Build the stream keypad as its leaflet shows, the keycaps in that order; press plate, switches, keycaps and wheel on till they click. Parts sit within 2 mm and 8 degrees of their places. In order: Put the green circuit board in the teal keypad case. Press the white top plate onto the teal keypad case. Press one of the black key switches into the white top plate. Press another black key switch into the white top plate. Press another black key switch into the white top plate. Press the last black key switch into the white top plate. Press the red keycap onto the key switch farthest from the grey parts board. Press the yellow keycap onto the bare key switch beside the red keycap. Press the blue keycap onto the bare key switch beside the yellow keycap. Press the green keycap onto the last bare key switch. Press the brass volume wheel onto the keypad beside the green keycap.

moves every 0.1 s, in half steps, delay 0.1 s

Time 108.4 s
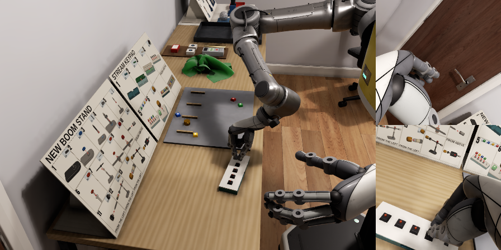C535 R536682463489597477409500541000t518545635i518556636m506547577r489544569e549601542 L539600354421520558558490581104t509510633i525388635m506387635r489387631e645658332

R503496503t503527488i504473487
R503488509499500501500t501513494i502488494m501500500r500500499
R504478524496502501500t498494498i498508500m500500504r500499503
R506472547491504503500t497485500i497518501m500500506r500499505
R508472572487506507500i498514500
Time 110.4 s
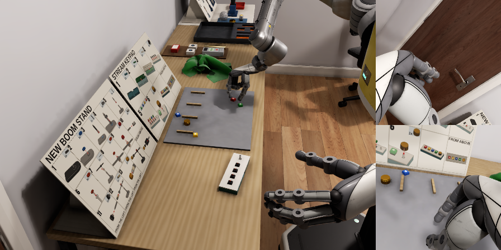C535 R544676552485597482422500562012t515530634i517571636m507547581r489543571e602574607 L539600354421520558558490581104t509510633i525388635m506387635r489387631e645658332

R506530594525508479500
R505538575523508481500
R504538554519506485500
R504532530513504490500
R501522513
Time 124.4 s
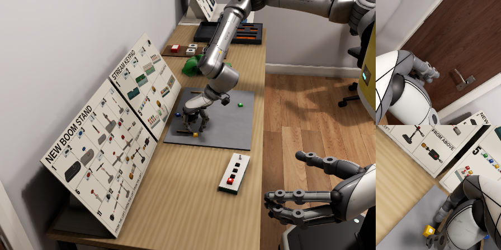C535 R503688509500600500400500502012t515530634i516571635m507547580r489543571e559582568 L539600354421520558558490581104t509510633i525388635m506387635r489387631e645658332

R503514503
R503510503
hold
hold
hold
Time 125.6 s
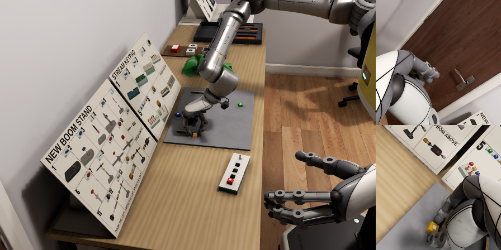C535 R502691509500600500400500502006t516535634i516568636m507547580r489543571e559584568 L539600354421520558558490581104t509510633i525388635m506387635r489387631e645658332

Rt501504500i501494500
Rt500501500i500497499
Rt500503499i500495498m500500498r500500498
Rm500500497r500500497
Rt501506499i501494499m500500496r500500497
Rm500500497r500500497
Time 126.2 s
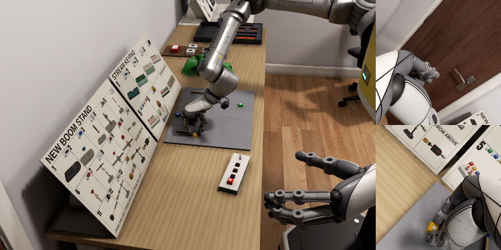C535 R502691509500600500400500502003t516537634i517565636m507548577r489543569e559584568 L539600354421520558558490581104t509510633i525388635m506387635r489387631e645658332

Rm500500497r500501497
hold
hold
R501500501
R501496501
R501490501e499486496
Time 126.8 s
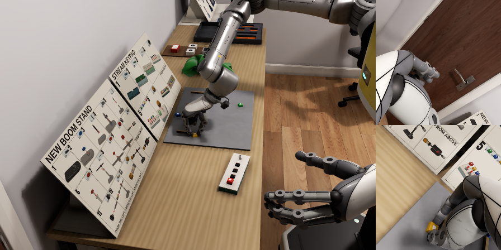C535 R502691509500600500400500502003t516537635i517565636m507548574r489544566e559584568 L539600354421520558558490581104t509510633i525388635m506387635r489387631e645658332

R503482500
R503476500
R503474500
R501476501
R501484501
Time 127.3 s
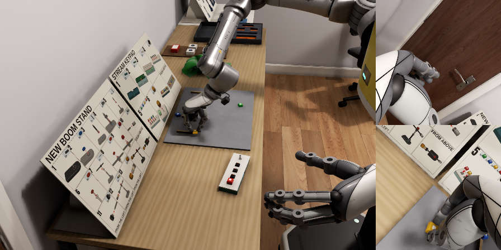C535 R502686509500600500400500502003t516537635i517565636m507548574r489544566e559580568 L539600354421520558558490581104t509510633i525388635m506387635r489387631e645658332

R501492501
hold
hold
R504492499497500500500
R507484493493502501500
R513474482487504501500
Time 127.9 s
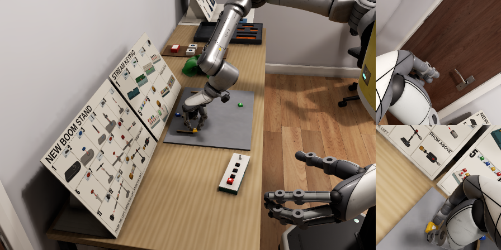C535 R503684509500600499400500502002t516537635i517565636m507548574r489544566e560578569 L539600354421520558558490581104t509510633i525388635m506387635r489387631e645658332

R521470469480508500500
R529464453473512501500
R538464436469514502500
R547472419470516504500
R552484406476518504500
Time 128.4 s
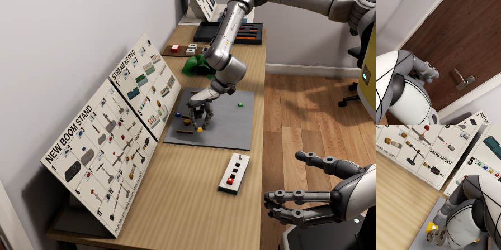C535 R508677498498598481401500511002t516537635i517565636m507548574r489544566e562579572 L539600354421520558558490581104t509510633i525388635m506387635r489387631e645658332

R555494398486518503500
R553500397496518501500
R553502394509520497500e446522377
R553504394521520493500e445514350
R549510401530516491500
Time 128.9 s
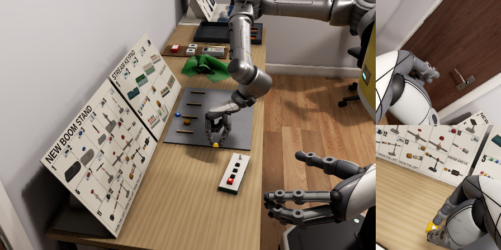C535 R521675471493596472404500527002t516537635i517564636m507548574r489544566e552587555 L539600354421520558557490581104t509510633i525388635m506387635r489387631e645658332

R543520412531514489500
R533524433530512491500
R524526452523510492500
R513524473514506495500
R507520490
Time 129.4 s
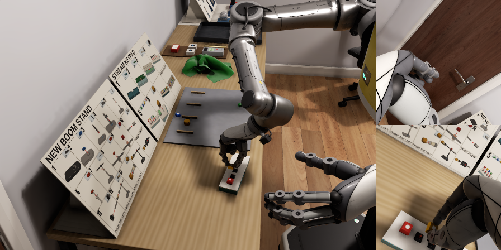C535 R530680451499600497408500540002t516537635i517564636m507548574r489544566e546592520 L539600354421520558558490581104t509510633i525388635m506387635r489387631e644658332

R504512499
R501506501
hold
R501498501
hold
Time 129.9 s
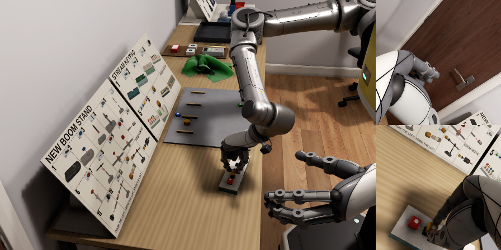C535 R531683449500600500409500540002t516537635i517564636m507548574r489544566e546595516 L539600354421520558558490581104t509510633i525388635m506387635r489387631e644658332

hold
R503500503
R503502503
R501504501
R501506501
R501508501
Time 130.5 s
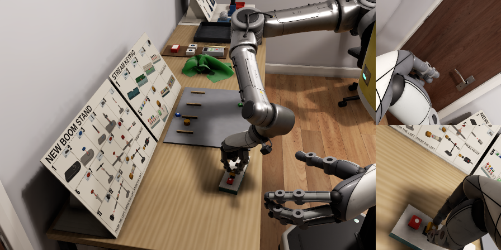C535 R531685449500600500409500540002t516537635i517564636m507548574r489544566e546596516 L539600354421520558558490581104t509510633i525388635m506387635r489387631e644658332

R503508503
R501508501
R501506501
R501506501
hold
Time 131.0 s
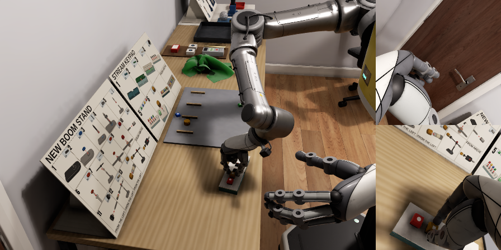C535 R531686450500600500409500540002t516537635i517564636m507548574r489544566e546597516 L539600354421520558558490581104t509510633i525388635m506387635r489387631e644658332

R501504501
hold
R503500503
R503496503
R501494501
R501492501
hold
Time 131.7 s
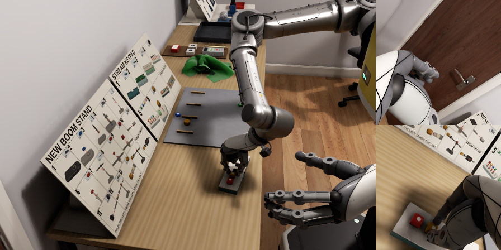C535 R531686450500600500409500540002t516537635i517564636m507548574r489544566e546597516 L539600354421520558558490581104t509510633i525388635m506387635r489387631e644658332

Rt501507498i500496499
hold
hold
R503486503500502500500t500503499i500498499
R500474508499502501500t500499500i501500500
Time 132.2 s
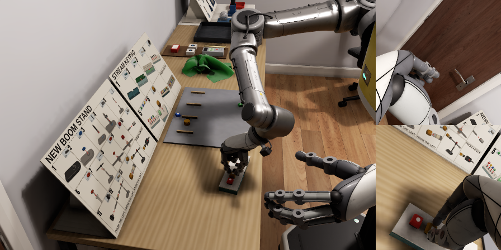C535 R531685450500600500409500541000t517541634i517562635m507548574r489544566e546596516 L539600354421520558558490581104t509510633i525388635m506387635r489387631e644658332

R492464524490506504500t500496501i500502500m500500501r500500501
R482460545481510509500t499493501i499506501m500500502r500499503
R473464567474516514500t499492500i499508500m500500502r500499504
R466472586470518515500t499493500i499507500m500500502r500499504
R461482598470520515500m500500502
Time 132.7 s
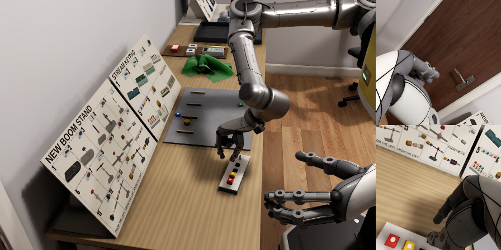C535 R525676462490598483414500550010t515532634i517569636m507548576r489543570e547590536 L539600354421520558558490581104t509510633i525388635m506387635r489387631e644658332

R458490604474520516500m499500502
R457496605477522516500m499500502
R454498605481522515500m500500502
R454500605486522511500
R454498605493522507500
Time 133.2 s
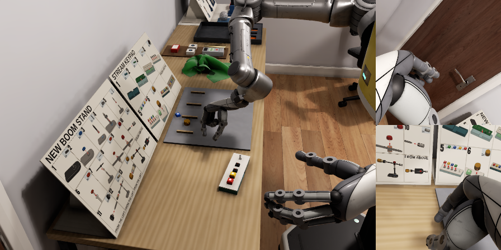C535 R512675489473591468425500566013t515530634i516571636m507548579r489543571e556590563 L539600354421520558558490581104t509510633i525388635m506387635r489387631e645658332

R452498604499524501500
R451498602503524497500
R451498602509522492500
R450498601513522488500
R447500601516522482500
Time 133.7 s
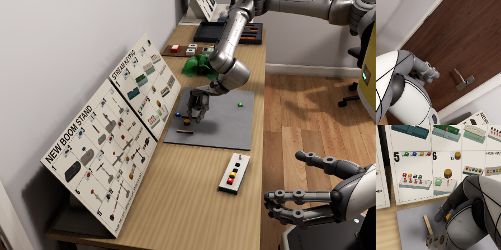C535 R499675516471593478440500580013t515530634i516571636m507548579r489543571e563587575 L539600354421520558558490581104t509510633i525388635m506387635r489387631e645658332

R448506599518522475500
R451516591518520472500
R454526580518520472500
R463534566516518473500
R472536552513514476500
